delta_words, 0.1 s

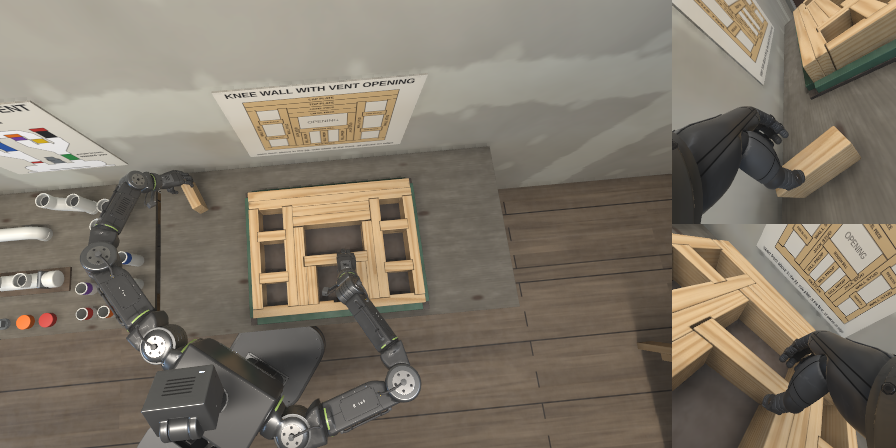R 16 1299 119, 0 100 1, -11 -1 99, 48, tips 13 8 104, 18 69 106, 4 70 105, -11 70 102, -23 72 92. L -590 1331 414, 1 100 -1, -87 0 -49, 48, tips 13 -9 104, 18 -70 105, 3 -69 105, -10 -70 102, -23 -72 92. Base. Camera 1460, 0 98 20, 100 0 0

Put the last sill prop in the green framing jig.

R right 38 up 16 near 52 tipnear 1 cw 2 tipleft 1 close 1t500500500i500501500m500500500r500500500l500500500 L left 1 down 23 away 2 tipaway 0 open 1t500500500i500500500m500499500r500499500 B500500500
